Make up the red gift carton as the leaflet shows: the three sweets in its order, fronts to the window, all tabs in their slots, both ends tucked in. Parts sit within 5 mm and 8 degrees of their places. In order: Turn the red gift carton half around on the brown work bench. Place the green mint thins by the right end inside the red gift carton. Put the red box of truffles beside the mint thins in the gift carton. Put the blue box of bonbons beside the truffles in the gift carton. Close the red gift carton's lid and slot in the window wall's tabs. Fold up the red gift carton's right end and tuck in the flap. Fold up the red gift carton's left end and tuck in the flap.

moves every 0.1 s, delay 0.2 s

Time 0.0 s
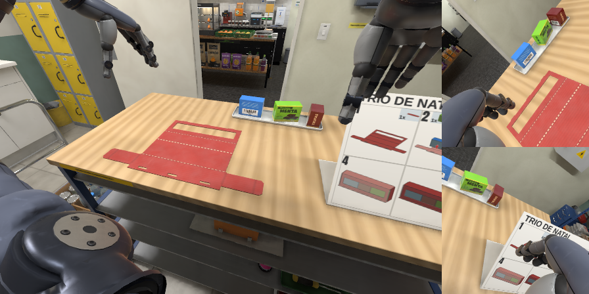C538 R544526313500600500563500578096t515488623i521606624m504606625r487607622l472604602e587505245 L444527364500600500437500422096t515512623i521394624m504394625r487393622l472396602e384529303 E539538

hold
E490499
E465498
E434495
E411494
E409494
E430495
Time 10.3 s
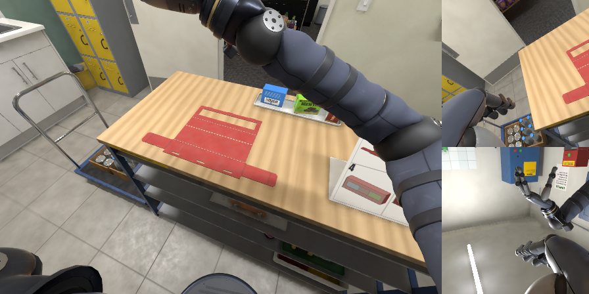C549 R471499352472434570406504467096t515488623i521606624m504606625r487607622l472604602e577561303 L385524325500600500482500402096t515512623i521394624m504394625r487393622l472396602e362525243 E510549

R525559538451506528500e496531494
R525564532452507527500e497529493
R526567524454509526500e498526492
R528569517457511524500e500523491
R528568510460513523500e502521491
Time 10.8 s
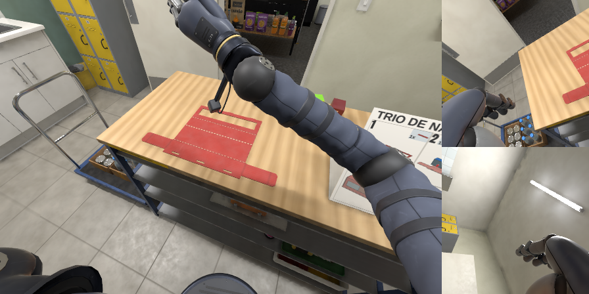C549 R486534372498511599421439505096t515488623i521606624m504606625r487607622l472604602e575577300 L385524325500600500482500402096t515512623i521394624m504394625r487393622l472396602e362525243 E510549

R527565504463514521500e502519491
R525561498467515519500e502516492
R523557492469515517500e502515492
R521552488472515515500e502514492
R519546486475515512500e501512493
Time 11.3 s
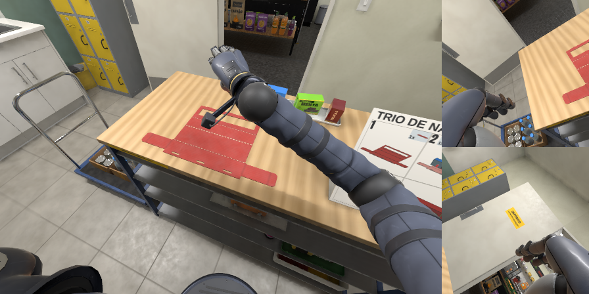C549 R501571372504571570456438565096t515488623i521606624m504606625r487607622l472604602e576588295 L385524325500600500482500402096t515512623i521394624m504394625r487393622l472396602e362525243 E510549

R517541485478514510500e501510494
R514535484481513508500e501509494
R512530485484511507500e500507495
R510524486486510505500e500506496
R508518488489508504500e500505497
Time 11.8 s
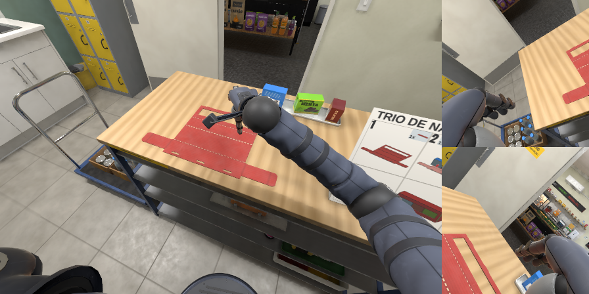C549 R509593363501593537487463592096t515488623i521606624m504606625r487607622l472604602e577594291 L385523325500600500482500402096t515512623i521394624m504394625r487393622l472396602e362525243 E510549

R505513491492506502500e500503498
R504509494495504501500
hold
hold
hold
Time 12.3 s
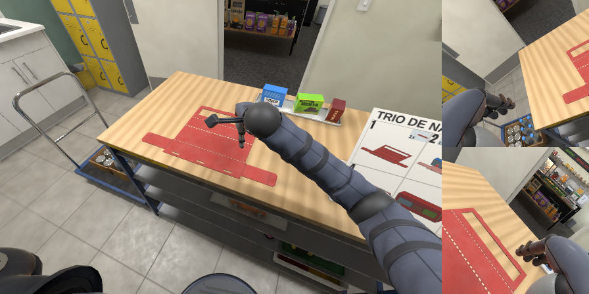C549 R512600358499597525497475597096t515488623i521606624m504606625r487607622l472604602e578596290 L385524325500600500482500402096t515512623i521394624m504394625r487393622l472396602e362525243 E510549

R500500500 L500500500
L499502502
L497504507501500499500
L495508513502499498500e497509510
L493512519502499498500e495517515
L493517524502499497500e495520519
L493521529503499496500e496522522
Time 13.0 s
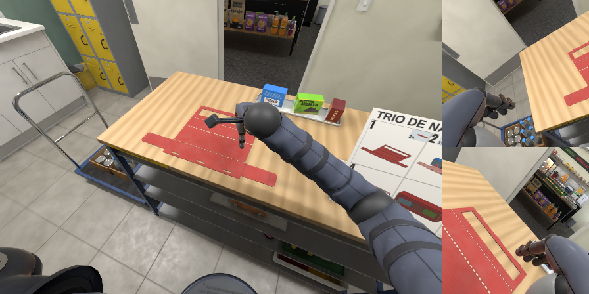C549 R512600358499597525497475597096t515488623i521606624m504606625r487607622l472604602e577596290 L383526330502600502483502402096t515512623i521394624m504394625r487393622l472396602e361529247 E510549

L494525534503499496500e497526526
L495529538503499496500e498531529
L499533543503499497500e502534532
L504537547503500497500
L509542549503500497500
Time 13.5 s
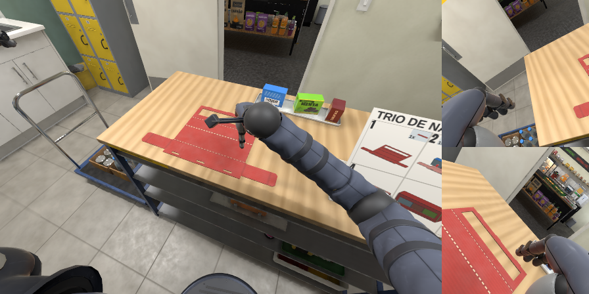C549 R512600358500597525497475597096t515488623i521606624m504606625r487607622l472604602e577596290 L380539348509599507485508401096t515512623i521394624m504394625r487393622l472396602e360545262 E510549

L515543551503500497500
L522545551503500498500
L531546550502501499500
L538546549502502499500e527535539
L545544547503502500500e532536538
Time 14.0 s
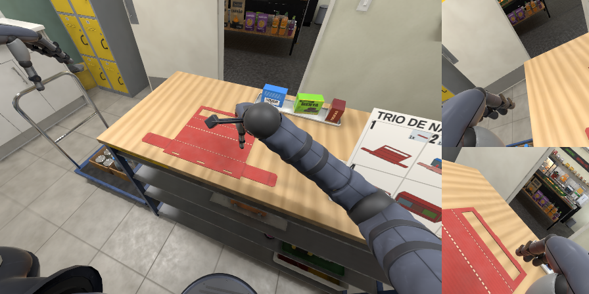C549 R512600358500597525497475597096t515488623i521606624m504606625r487607622l472604602e578596289 L389563375515598511485513402096t515512623i521394624m504394625r487393622l472396602e368564283 E510549

L551542544503503501500e536533536
L556538539503504502500e538528533
L560534534503504502500e540525529
L562530529504505503500e541522526
L561525525504505503500e540519522
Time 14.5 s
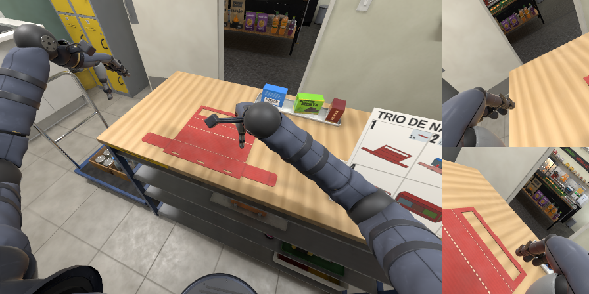C549 R512600358500597525497475597096t515488623i521606624m504606625r487607622l472604602e577595289 L415585398515598513479516404096t515512623i521394624m504394625r487393622l472396602e388581302 E510549

L560521520504505503500e539516519
L557516515504505503500e536513515
L551512511504504503500e533511512
L545509508504504502500e529508510
L538506506503504502500e524506507
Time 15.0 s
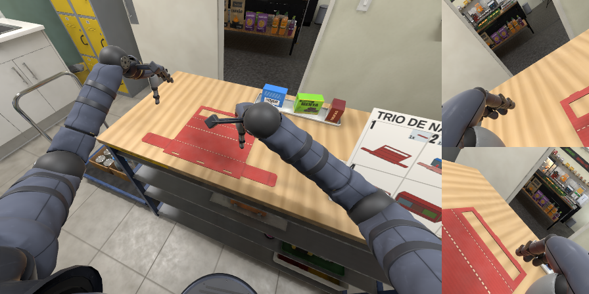C549 R512600358500597525497475597096t515488623i521606624m504606625r487607622l472604602e577596289 L447597409511598518469521407096t515512623i521394624m504394625r487393622l472396602e409589312 E510549

L529504504502503502500e518504504
L520502502502502501500e512503503
L511501501
hold
hold
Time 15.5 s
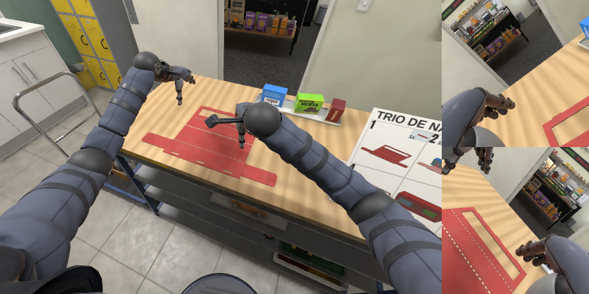C549 R512600358500597525497475597096t515488623i521606624m504606625r487607622l472604602e577596289 L463600412509597522463524410096t515512623i521394624m504394625r487393622l472396602e418590314 E510549

hold
hold
R500526500 L501526499
R501552500 L502553500
R501564500499500500500e506524477 L501565501
R501560500e505520479 L500560501
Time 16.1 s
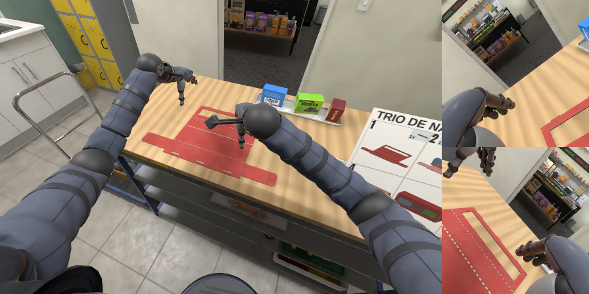C549 R512607358500597524497476597096t515488623i521606624m504606625r487607622l472604602e578601286 L464607412509597522463524410096t515512623i521394624m504394625r487393622l472396602e418595312 E510549

R500547499e502516483 L500547500
R502531500e502510488 L500531498
R511515506e507502494 L498514492
R521505512 L496505484
R527502517 L495502478
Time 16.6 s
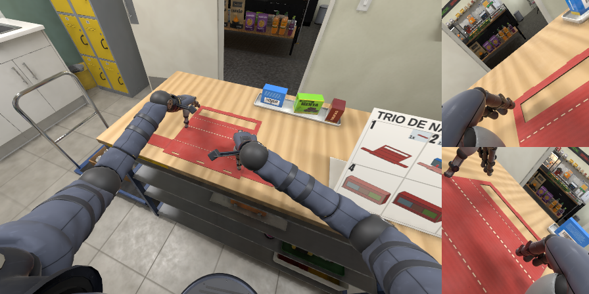C549 R513632358499597524497476597096t515488623i521606624m504606625r487607622l472604602e580607278 L464632412509597522463524410096t515512623i521394624m504394625r487393622l472396602e419602307 E510549

R528501522 L496502475
R528501525t498503501 L498502472
R528501527t498503501 L501502469t501502500
R527501530t497504501 L504502466
R525501533 L507502463
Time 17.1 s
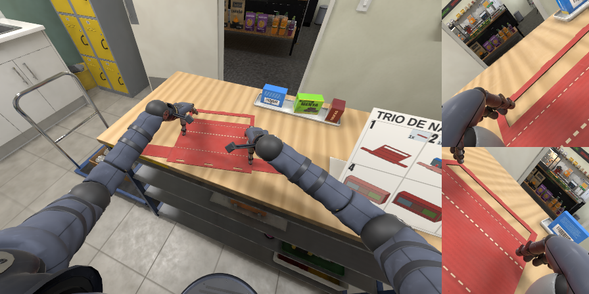C549 R526632369499597523497477597096t516485622i521606624m504606625r487607622l472604602e586603279 L462632399509597523463524410096t514511623i521394624m504394625r487393622l472396602e411608297 E510549

R521501534t498505501e499487512 L510502462
R517501535t498505502e496486514 L514502461
R513501535t499506502 L519502461t502502500
R510501534 L522502461
R506501533 L525502462
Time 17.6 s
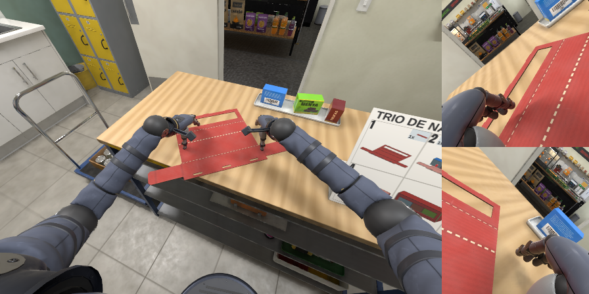C549 R538632387499597523497477597096t514486622i521606624m504606625r487607622l472604602e584596287 L468632380509597523463524410096t514512623i521394624m504394625r487393622l472396602e407615286 E510549

R502501531 L528502464t502500500
R498501528t501503501 L530502467
R496501526 L532501469
R495501523t502502501 L532501472
R493502520 L532502476t502499500
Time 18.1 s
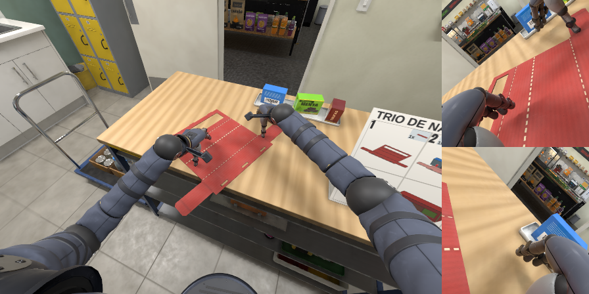C549 R540632403499597523497477597096t513489623i521606624m504606625r487607622l472604602e573589296 L482632360509597522463524410096t515513623i521394624m504394625r487393622l472396602e413622278 E510549

R492501516t502502501 L530502480
R492500513t502502501 L526501484
R495495508 L516495491t502499501
R498490503t501500500 L506491497
R501492501t500498500 L501492500t499500500
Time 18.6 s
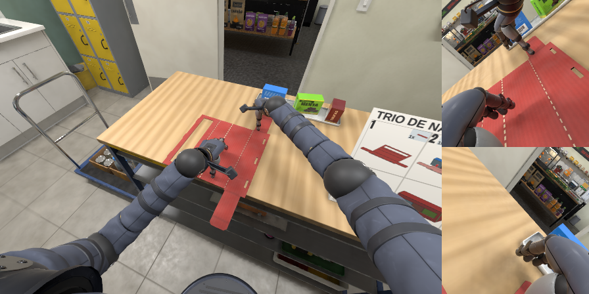C549 R536632412499597523497477597096t515490624i521606624m504606625r487607622l472604602e562583301 L496632349509597522463523410096t516512622i521394624m504394625r487393622l472396602e423626276 E510549

hold
Rt499498499
Lt499500500
hold
hold
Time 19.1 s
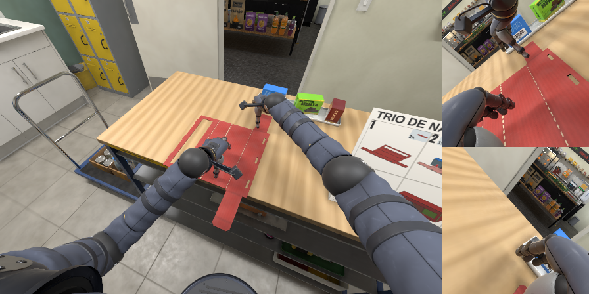C549 R536630412500597524497476597096t515488623i521606624m504606625r487607622l472604602e563582301 L497630349509597522463524410096t515512623i521394624m504394625r487393622l472396602e424625276 E510549

hold
R505498485 L490497513
R511496469 L480495527
R515496461e549521475 L477494534
R514495453e549517471 L476495542
R512494443 L475493553
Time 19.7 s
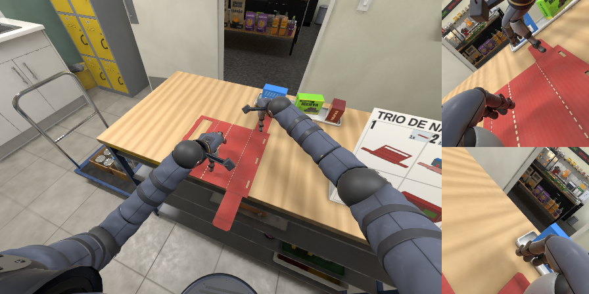C549 R540628402500597524497476597096t515488623i521606624m504606625r487607622l472604602e577589294 L490628358509597522463524410096t515512623i521394624m504394625r487393622l472396602e420622281 E510549

R506494438 L483492560
R499495437 L495493562
R487496439 L514495558
R475497442e510512480 L533497551
R462500449e496513491 L548500542e545477532
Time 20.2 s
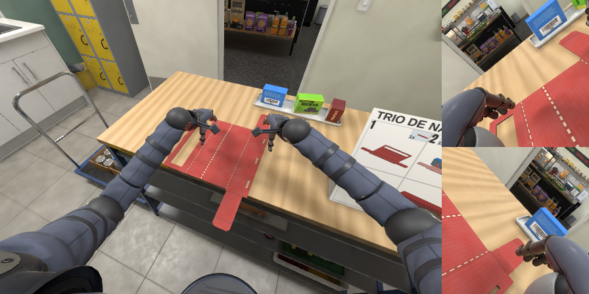C549 R540625370500597525498475597096t515488623i521606624m504606625r487607622l472604602e596599276 L486625389509597521463523410096t515512623i521394624m504394625r487393622l472396602e425612299 E510549

R454502455e483516498 L555501535e543472530
R449504459e475518502 L558503531e548470525
R450507462e471518502 L557506529e554468519
R464514472e478516498 L543514519
R483520486e489511494 L522521509
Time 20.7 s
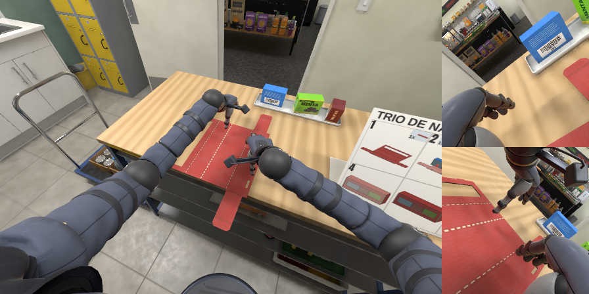C549 R517627346500597524497476597096t515488623i521606624m504606625r487607622l472604602e588607273 L514627409509597521463523410096t515512623i521394624m504394625r487393622l472396602e451596314 E510549

R498517496 L497518502
R505508500 L479508499
R509502501 L467503496
R511502503 L462502494
R513502506 L459503492
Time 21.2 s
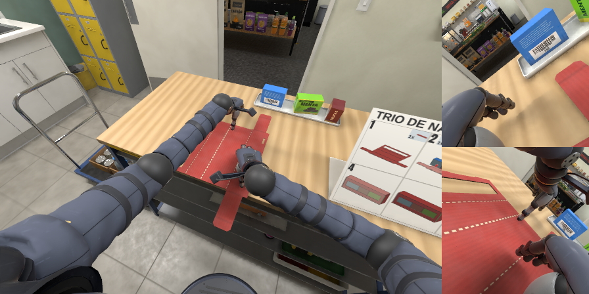C549 R515633342499597524498476597096t517487623i521606624m504606625r487607622l472604602e586610271 L511632411509597522463524410096t516512623i521394624m504394625r487393622l472396602e451597314 E510549

R513502509t497501500 L458503490
R513502512 L456503486t498501500
R511502515t497503501 L454504483
R509501518t497504501 L454504479
R508501521t498505501 L456504476t498501499
